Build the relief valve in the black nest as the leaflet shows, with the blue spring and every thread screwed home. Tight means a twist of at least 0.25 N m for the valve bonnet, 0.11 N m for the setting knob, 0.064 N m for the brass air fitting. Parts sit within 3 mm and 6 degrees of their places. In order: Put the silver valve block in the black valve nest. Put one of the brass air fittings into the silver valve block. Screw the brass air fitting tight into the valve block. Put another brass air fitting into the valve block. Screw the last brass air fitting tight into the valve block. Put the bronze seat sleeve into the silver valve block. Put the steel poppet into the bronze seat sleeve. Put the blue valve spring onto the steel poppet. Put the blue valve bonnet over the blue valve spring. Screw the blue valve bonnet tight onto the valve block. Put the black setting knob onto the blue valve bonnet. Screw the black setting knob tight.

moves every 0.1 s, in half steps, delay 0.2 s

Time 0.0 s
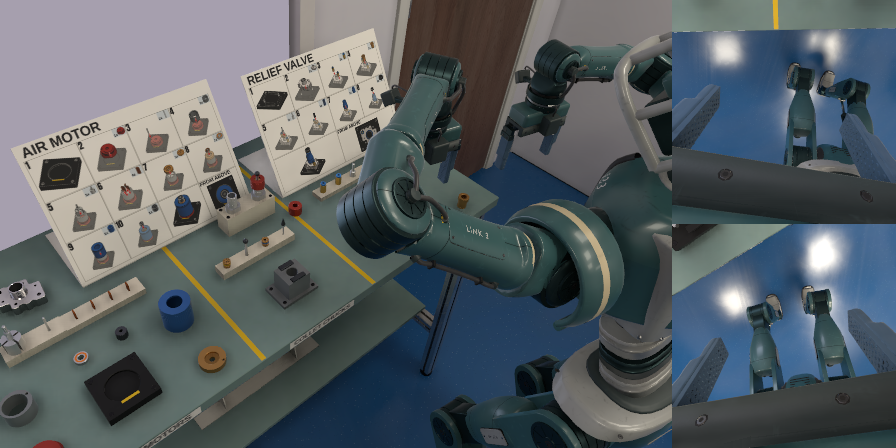C544 R604673480500600500589500546110e670637512 L542660436501600501588498547110e519609365

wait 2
B500502499
B499505498
B498508497
B498510497
B498512496
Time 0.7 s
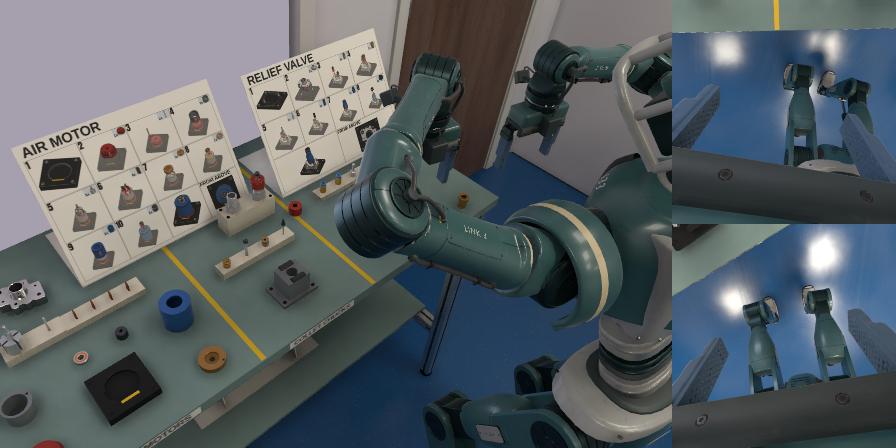C544 R603673479500600500589500546110e669637510 L541660435501600501588498547110e518609364

B497515494
B496517493
B496519493
B496521493
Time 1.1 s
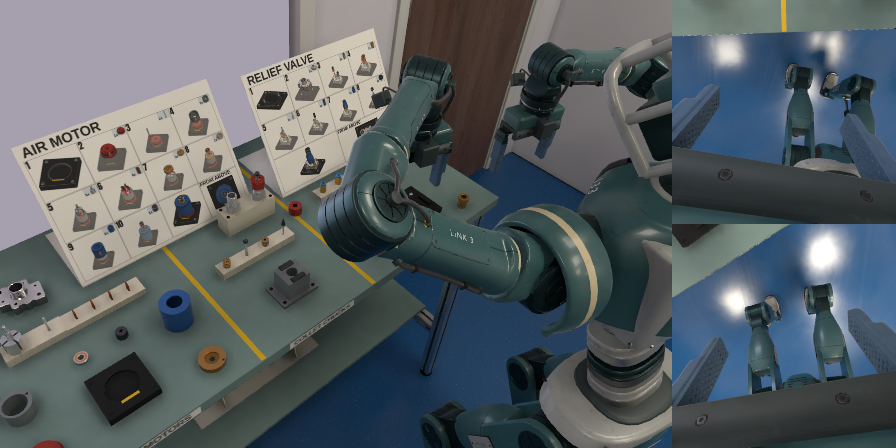C544 R600673475500600500590500544110e666637506 L537660433501600501589498545110e512609362

B496523492
B495525490
B495527490
B494529489
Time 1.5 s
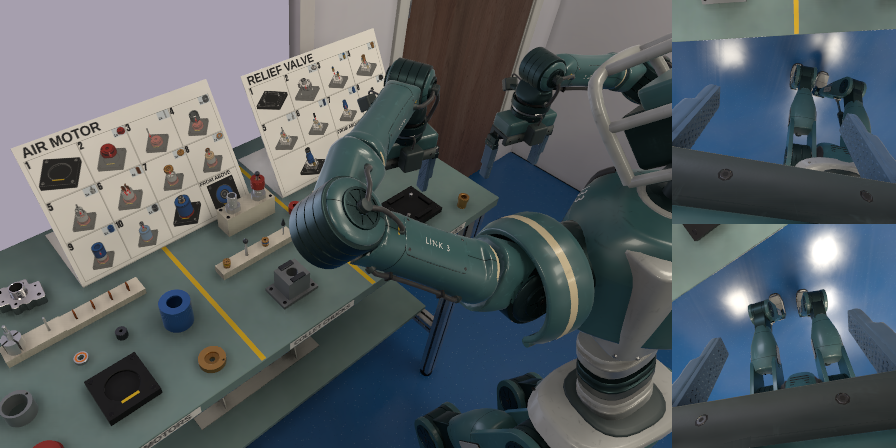C544 R594673470500600500591500542110e661637499 L530660429501600501590498543110e504609359

B494531489
B494533488
B494534487
B493535487
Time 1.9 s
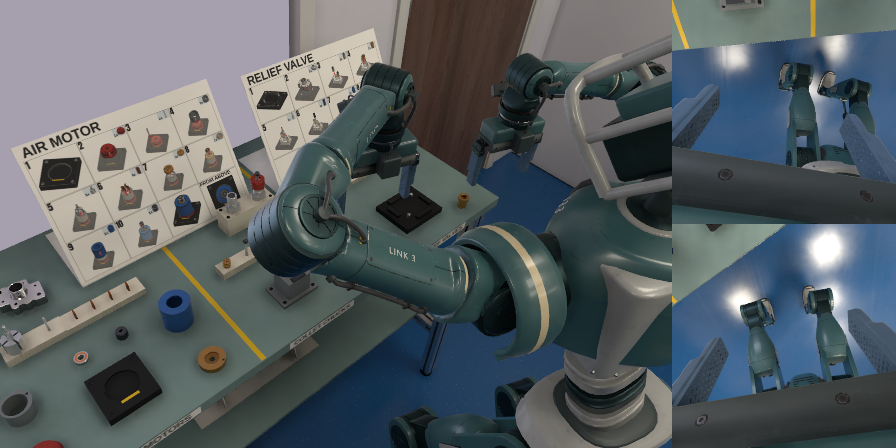C544 R586673463500600500592500539110e654637490 L521660424501600501592498540110e492609355

B493536487
B493537486
B493539486
B493539486
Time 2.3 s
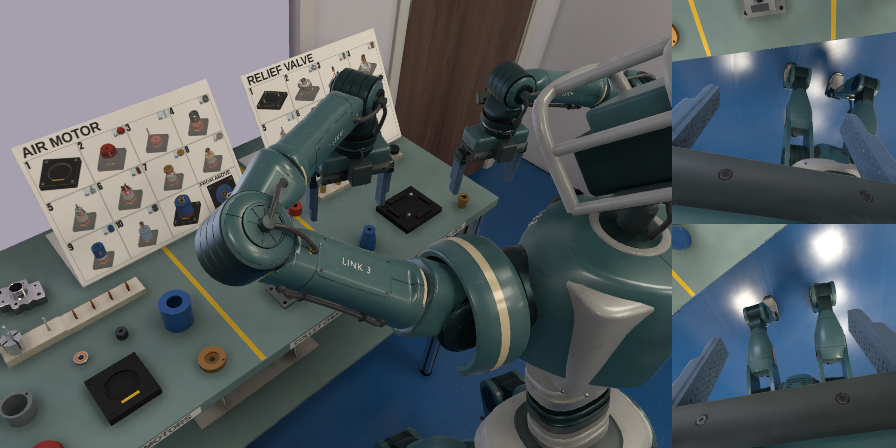C544 R576673456500600500594500535110e645637480 L509660419502600501593498537110e478609352

B493540485
B492540485
B492541485
B492541485
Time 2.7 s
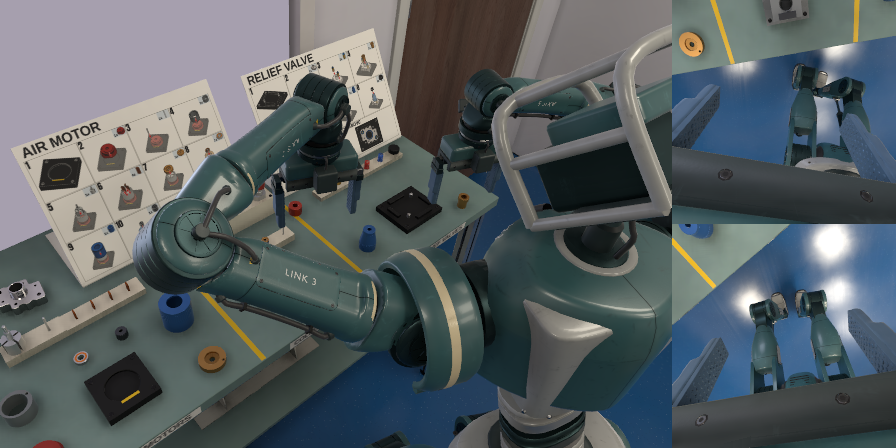C544 R565673448500600500595500531110e635637469 L497660415502600501595498532110e462609348

B492541485
B492541485
B493540485
B493540485
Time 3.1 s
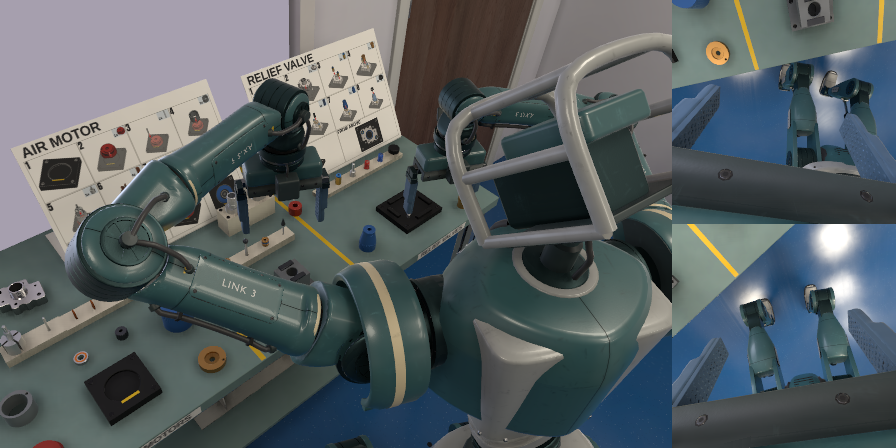C544 R553673440500600500596500527110e624637458 L483660410502600501596498528110e446609345

B493540485
B492539485
B492539486
B493538486
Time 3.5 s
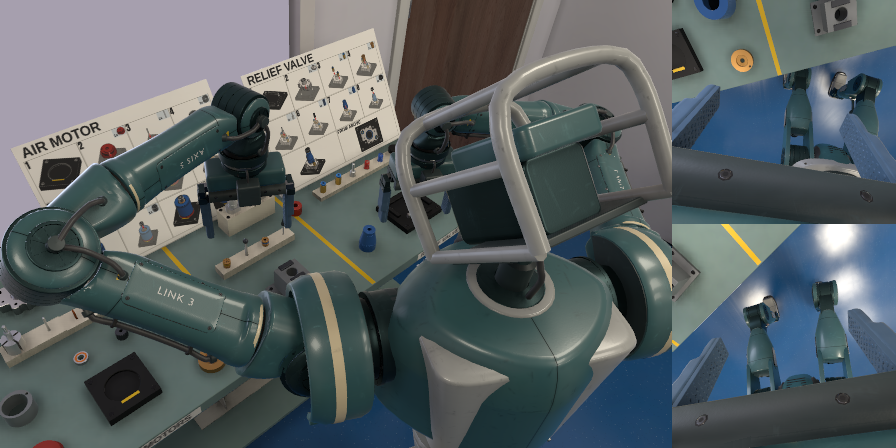C544 R541673433500600500597500522110e613637448 L470660406502600501597498524110e430609343

B494536487
B494535487
B493534487
B493532488
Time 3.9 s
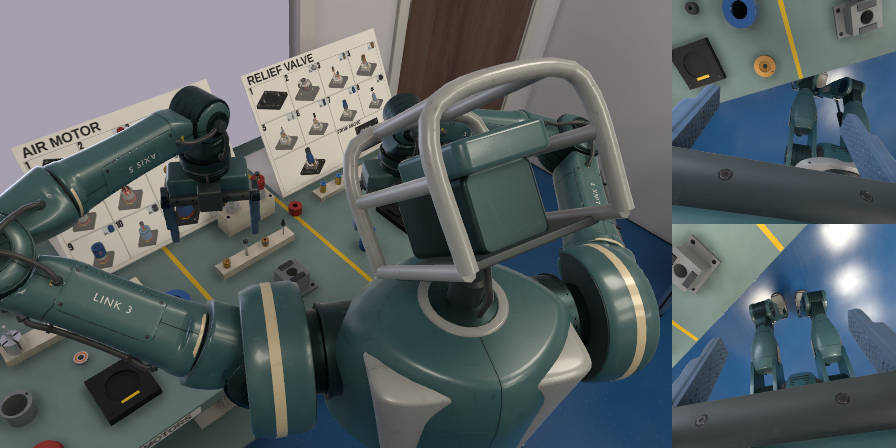C544 R530673427500600500598500519110e602637439 L458660403502600500598498520110e415609342

B494530489
B495529490
B495527490
B495525491
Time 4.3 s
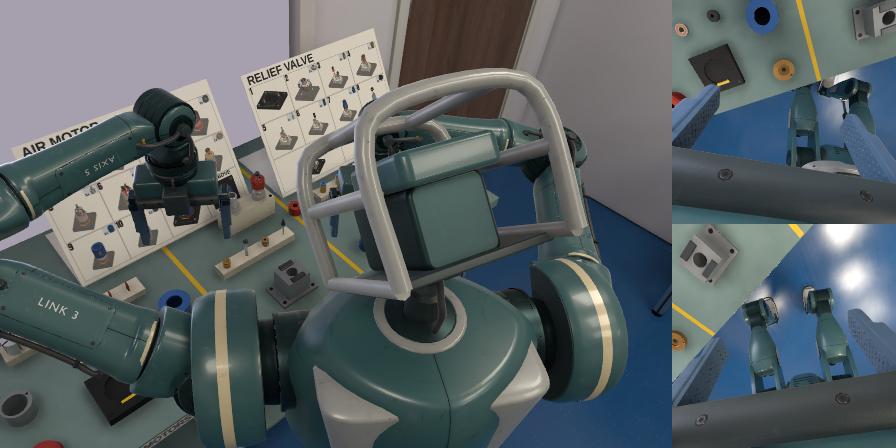C544 R521673422500600500599500515110e593637432 L448660401502600500599498516110e403609341

B495523491
B496521492
B497519493
B497517494
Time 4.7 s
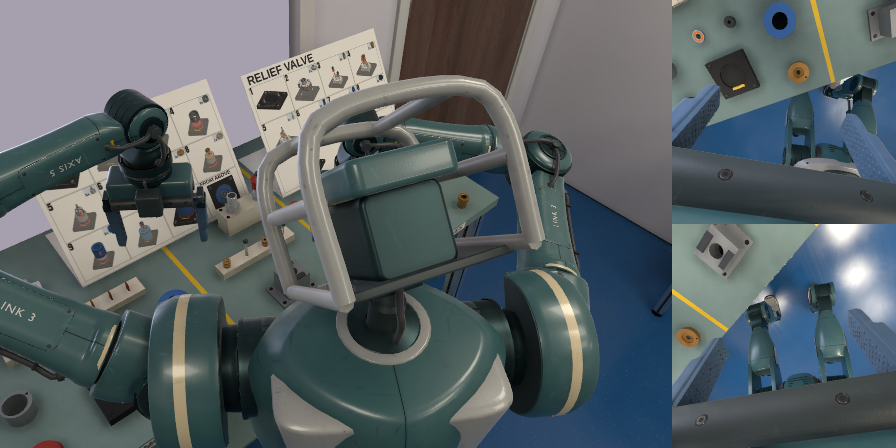C544 R514673419500600500599500513110e587637427 L441660399502600500599498514110e396609341

B497514495
B497512495
B498510496
B499507497
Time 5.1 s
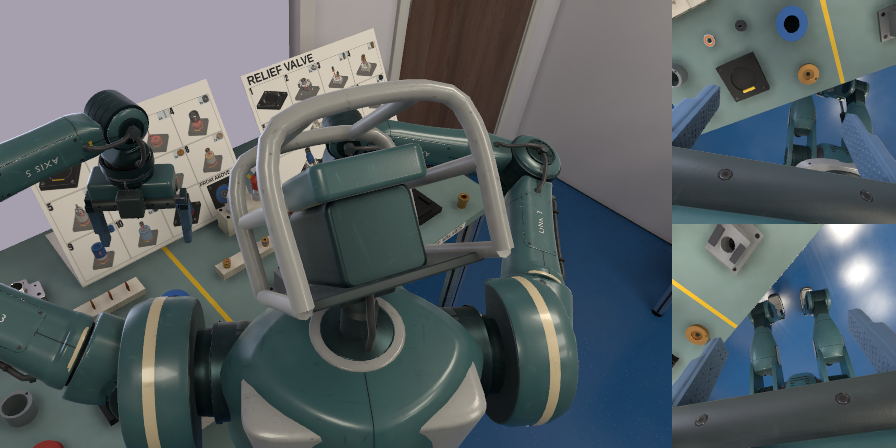C544 R508673417500600500599500511110e581637423 L435660399502600500599498512110e388609341

B499504499
hold
hold
hold
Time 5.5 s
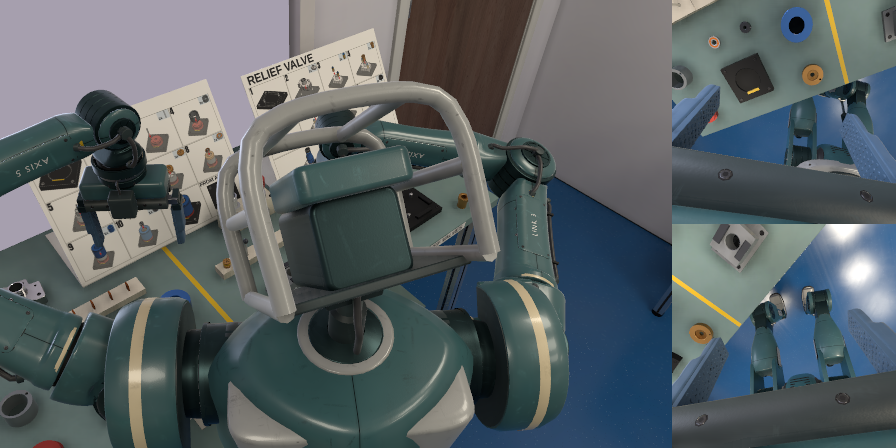C544 R507673416500600500599500510110e580637422 L433660398502600500599498512110e386609341

hold
hold
L483508504500496500500
L465518508500494500500
L450526513500490500500
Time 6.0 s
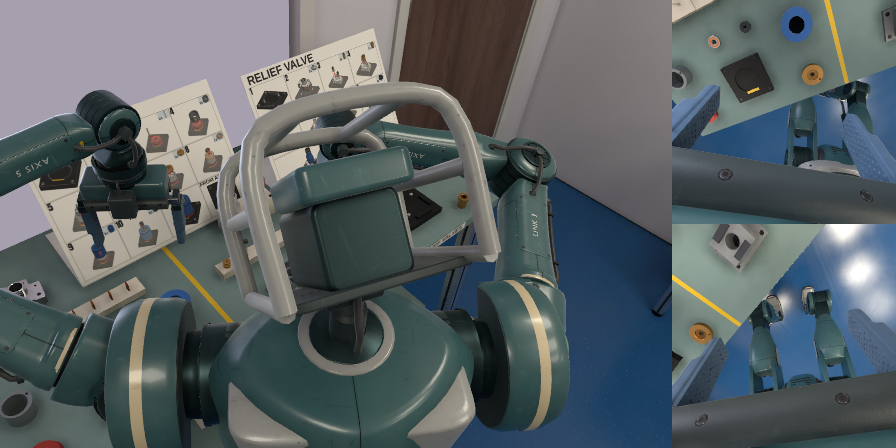C544 R507673416500600500599500510110e580637422 L433660398502600500599498512110e386609341

L439530516500488500500
L436532518500488500500
L436532518500488500497
L436532518500486502500
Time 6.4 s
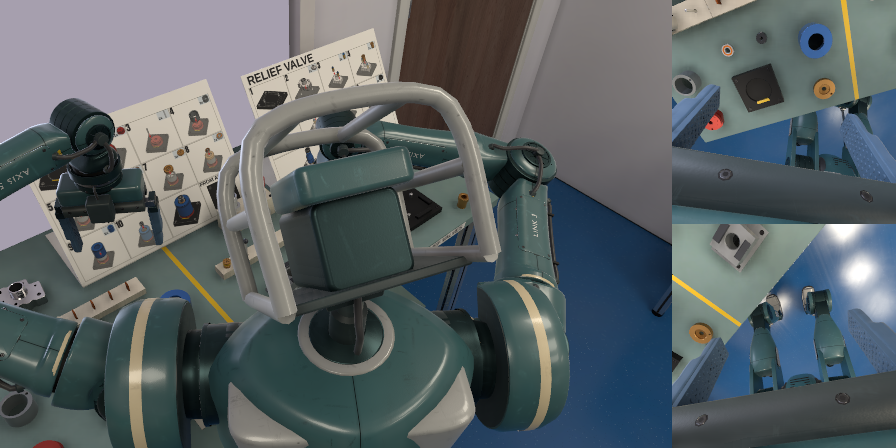C544 R507673416500600500599500510110e580637422 L420667402502600501598498520110e381618338

L434532517500486502500
L434532517500486500500
L434534519500488500500
L434534519501488502500
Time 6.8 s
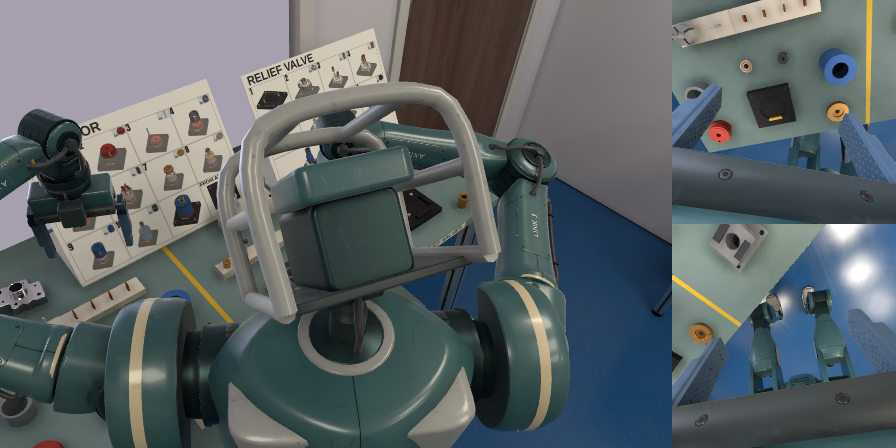C544 R507673416500600500599500510110e580637422 L408673405502600500596498529107e379623337

L436534518501488502497
L437532516500486500507
L434532517500486500500
L434532517502488500500
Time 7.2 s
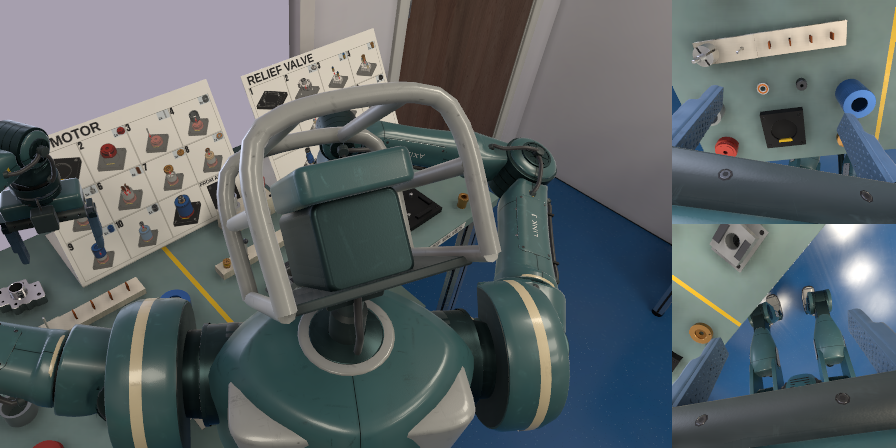C544 R507673416500600500599500510110e580637422 L392681409502600501592498539104e377630336

L434534517500488502500
L434532517500486502500
L436530518500486500497
L436532518502488500507
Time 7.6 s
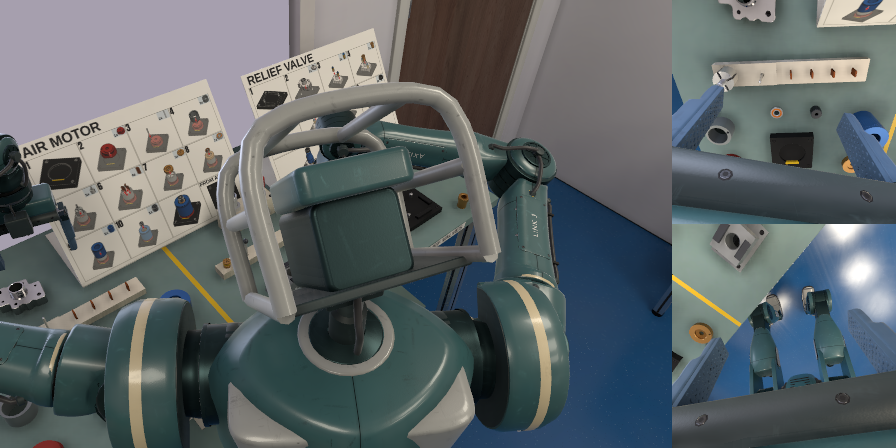C544 R507673416500600500599500510110e580637422 L377688413502600500588498548104e377630338

L434532517501488502500
L434532517500488502500
L438534518500488500500
L452544519502490500500
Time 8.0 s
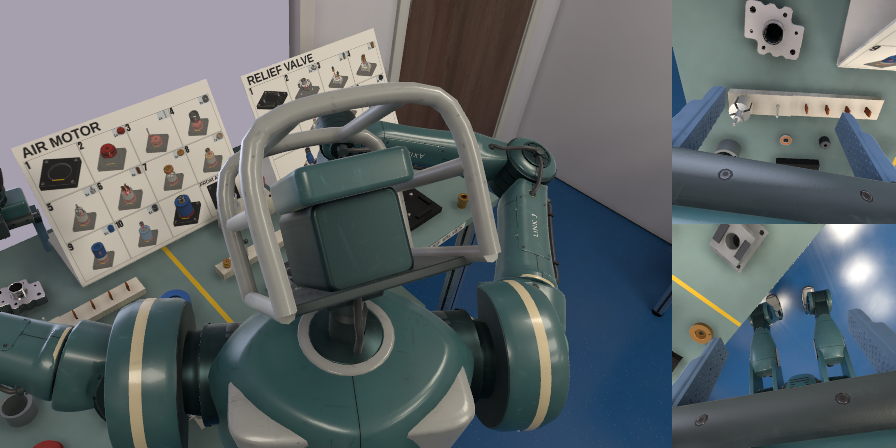C544 R507673416500600500599500510110e580637422 L365694416501600501583498555101e377629342

L467554517502494500500
L480564516
L488566516
L495554513
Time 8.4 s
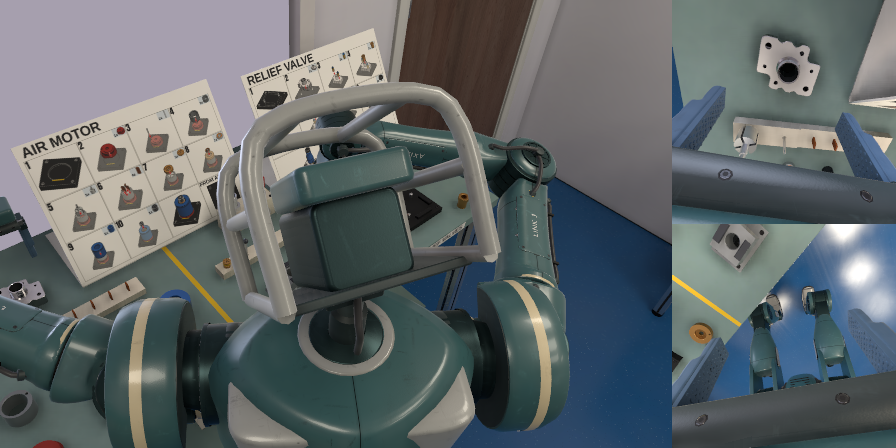C544 R507673416500600500599500510110e580636422 L355707420502600501580498560101e379630352

L498536508
L499516504
L500504502
hold
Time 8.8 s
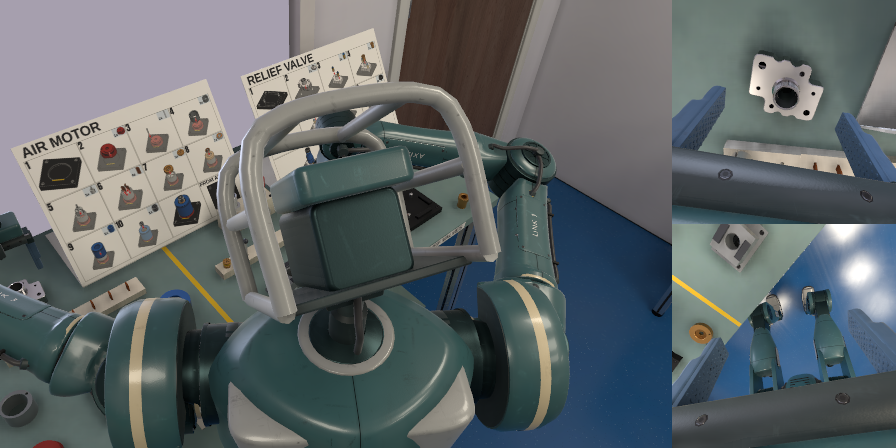C544 R507673416500600500599500510110e580636422 L355715422502600501580498560101e379632356

hold
L500512498
L500524498
L500536500
L500540502
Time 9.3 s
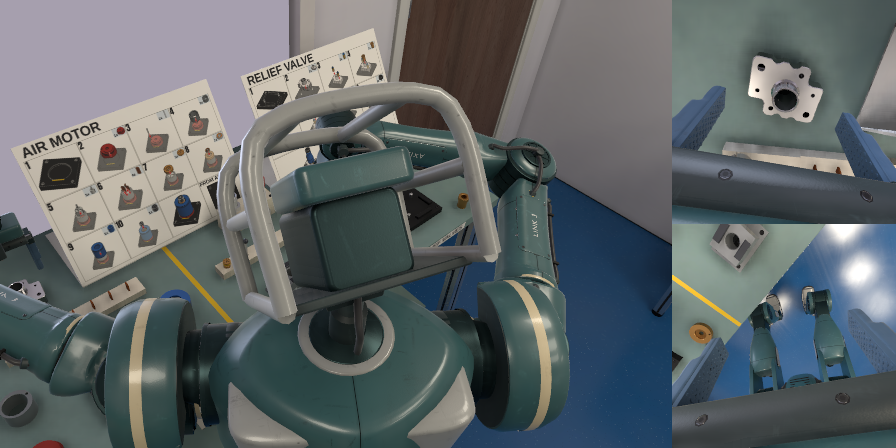C544 R507673416500600500599500510110e580637422 L355717422502600502580498560101e379633357

L500542500
L502542500
L502534500500502500500
L502522500
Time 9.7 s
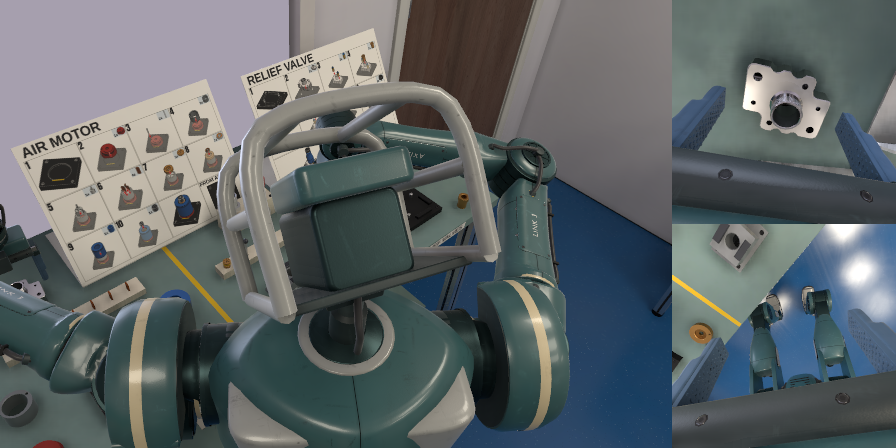C544 R507673416500600500599500510110e580637422 L355724422502600501580498560101e380635359

hold
L500502500
hold
hold
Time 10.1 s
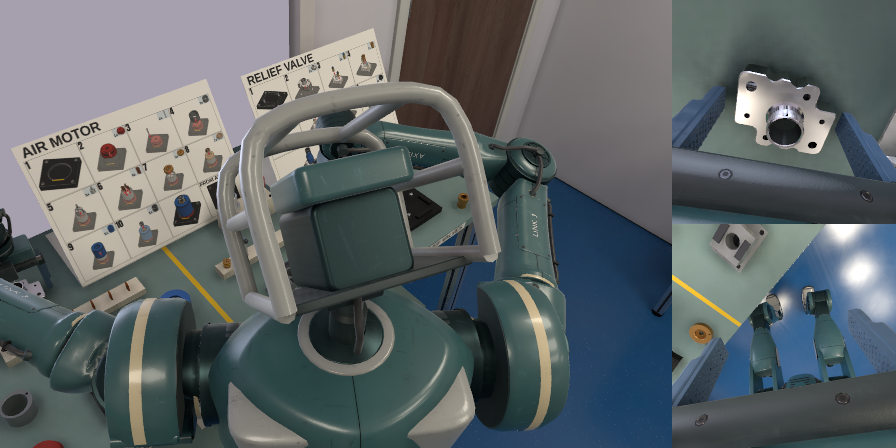C544 R507673416500600500599500510110e580637422 L355729422502600501581498559101e380637361

L500500500500500500460
L500500500500500500460
L500500500500500500460
L500500500500500500460
L500500500500500500460
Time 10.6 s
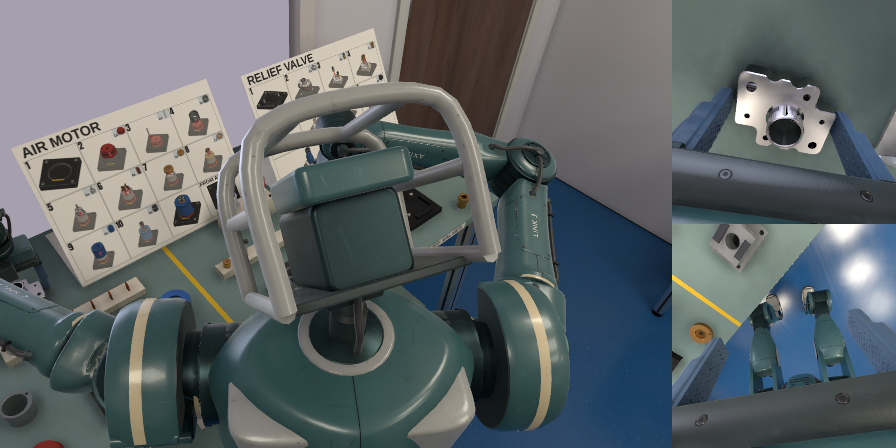C544 R507673416500600500599500510110e580637422 L355729422502600501581498559082e380637361

L500500500500500500490
L500500500500500500490
L500500500500500500490
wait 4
L500482498
L503462497
L505442497
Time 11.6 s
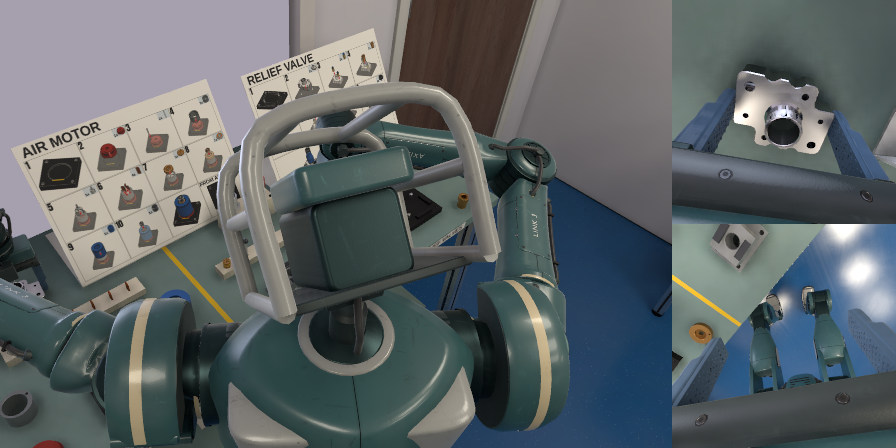C544 R507673416500600500599500510110e580637422 L355728422502600501581498559082e380637361

L505430495
L503424495
L506428493
L519436488500498500500
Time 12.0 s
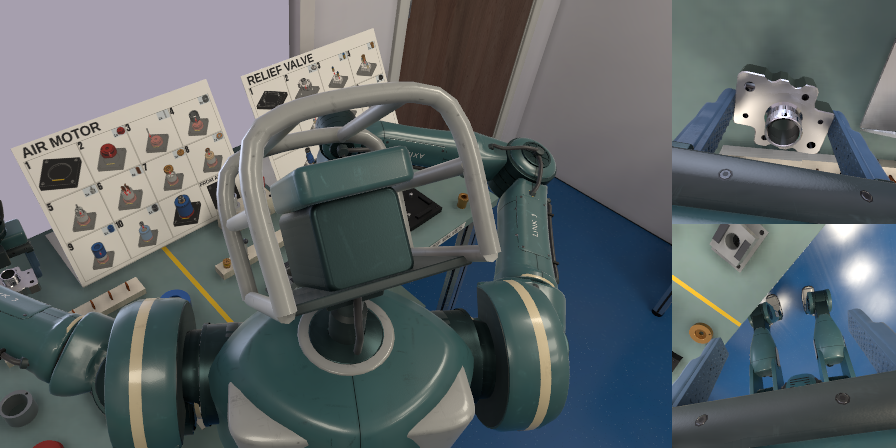C544 R507673416500600500599500510110e580637422 L356714421502600502581498559082e379632355

L533446483500496500500
L544448480498496500500
L551452477498496500500
L559466477500496500500
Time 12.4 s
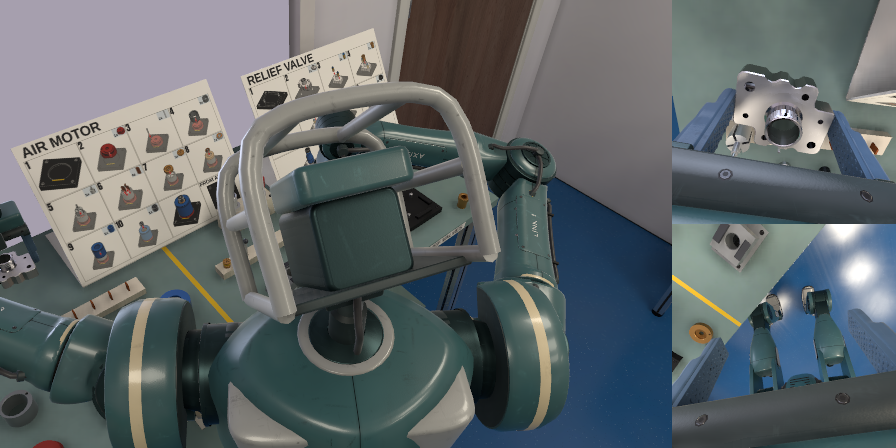C544 R507673416500600500599500510110e580637422 L362702418501600502579498561082e378628347

L565482479500496500500e492514465
L567490479498496500500
L569494480498496500500
L571498480500496498500
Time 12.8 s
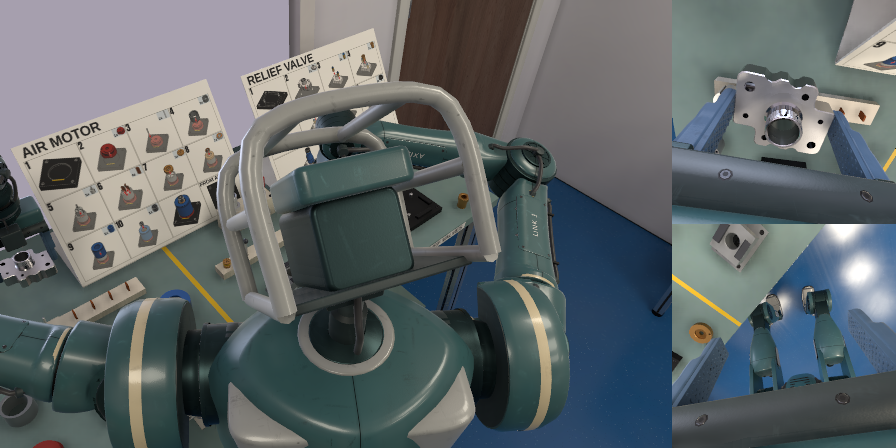C544 R507673416500600500599500510110e580636422 L374697414501600502578498563082e377629340

L571498480500496498500
L568498481
L570496482500496500500
L571496480
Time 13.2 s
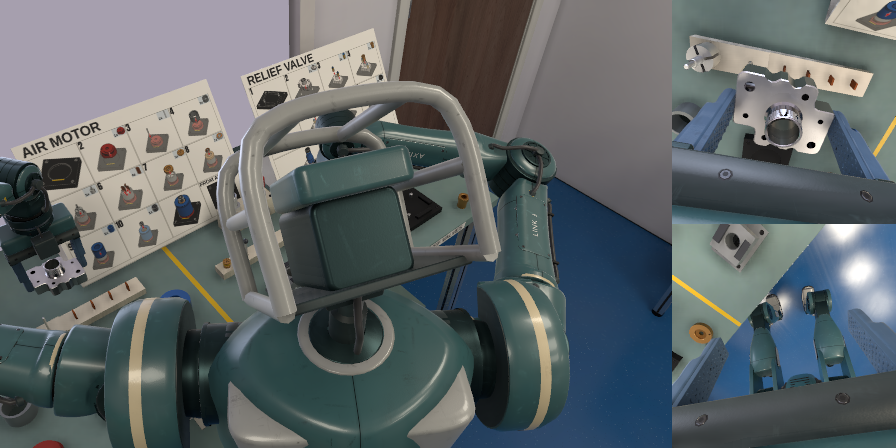C544 R507673416500600500599500510110e580636422 L390697409501600501576498565082e376632336

L566498481500496500500
L553498486
L535496490
L518498494
